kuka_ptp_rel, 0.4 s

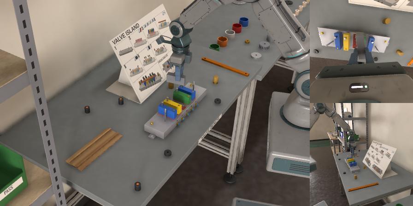R joints 8 35 -13 105 11 41 -19, 539 -156 161, 0 -1 -100, -13 -99 1, 21. Torso joints 601. Base. Camera 297 1271 1148, 18 -77 -62, -97 -23 0

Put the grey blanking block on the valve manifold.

PTP_REL {A1 -3.36, A2 4.32, A3 -0.30, A4 4.62, A5 4.51, A6 -8.33, A7 9.81}
GRIP(0.1)
